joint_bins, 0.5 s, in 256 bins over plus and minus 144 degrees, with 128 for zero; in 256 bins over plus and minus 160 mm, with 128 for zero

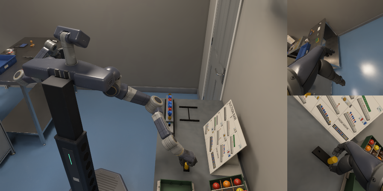R joints 68 57 90 71 -21 -74 -86, 13 -704 898, 0 0 -100, 42 -91 1, 37, tips 15 21 124, 24 73 126, 6 73 126, -10 40 66, -22 39 59. L joints 84 76 -60 109 56 -97 43, 426 449 1185, 0 0 -100, -82 -57 0, 96, tips 15 12 123, 21 -106 124, 4 -106 125, -13 -107 122, -28 -104 102. Torso joints 690. Base. Camera -927 -802 2023, 77 30 -56, 35 -94 -2

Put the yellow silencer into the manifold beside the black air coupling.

128 128 128 128 128 128 128 39 128 138 128 128 118 128 128 118 128 128 128 128 128 128 128 128 128 128 128 128 128 128 255 128 128 128 128 128 128 128 128 128 128 128 128 128 128 128 128 128 128 128
